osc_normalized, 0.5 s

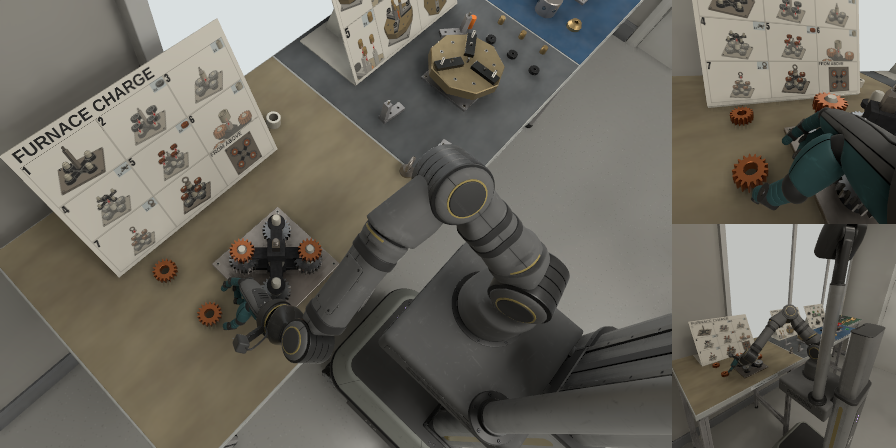R 417 351 51, 39 50 -78, 79 -62 0, 39, tips 13 4 105, 12 74 105, 5 36 62. Base. Camera 192 429 912, 21 -36 -91, -73 -68 10

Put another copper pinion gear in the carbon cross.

[0.092, 0.121, -0.181, -0.012, -0.004, -0.001, 0.16, 0.000, 0.021, 0.000, 0.006, -0.025, 0.000, 0.000, 0.000, 0.000, 0.000, 0.000, 0.000]
